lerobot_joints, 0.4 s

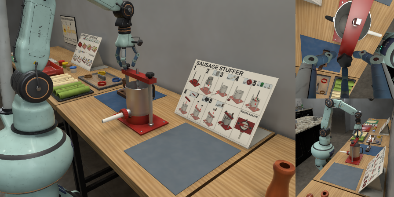R joints -4 4 105 -1 64 -161, 414 29 267, -1 0 -100, -97 26 1, 49, tips 0 -33 146, 28 16 146, -28 16 146. Torso joints 277. Base. Camera -196 -913 566, 57 72 -40, 78 -62 -3
{"j1.pos": -4.1, "j2.pos": 4.3, "j3.pos": 104.7, "j4.pos": -0.7, "j5.pos": 63.5, "j6.pos": -160.6, "grip.pos": 34, "thumb_x.pos": 0.0, "thumb_y.pos": -32.6, "thumb_z.pos": 145.9, "index_x.pos": 28.1, "index_y.pos": 15.9, "index_z.pos": 146.3, "middle_x.pos": -27.7, "middle_y.pos": 16.3, "middle_z.pos": 146.4, "t1.pos": 276.9, "forward.pos": 0.0, "left.pos": 0.0, "turn_left.pos": 0.0}

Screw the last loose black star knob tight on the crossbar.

{"j1.pos": -4.0, "j2.pos": 4.3, "j3.pos": 104.9, "j4.pos": -0.7, "j5.pos": 63.4, "j6.pos": -164.0, "grip.pos": 30, "thumb_x.pos": 0.0, "thumb_y.pos": -28.6, "thumb_z.pos": 146.0, "index_x.pos": 23.1, "index_y.pos": 13.9, "index_z.pos": 146.3, "middle_x.pos": -22.7, "middle_y.pos": 13.3, "middle_z.pos": 146.4, "t1.pos": 276.9, "forward.pos": 0.0, "left.pos": 0.1, "turn_left.pos": 0.0}
